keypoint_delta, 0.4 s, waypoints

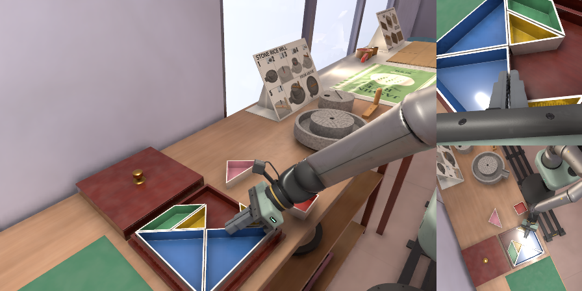R 8 503 452, -80 60 -7, -1 11 99, 3. Base. Camera 554, -2 52 85, 100 5 0

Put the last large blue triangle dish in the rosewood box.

R500500501501499484500502513 B500500500
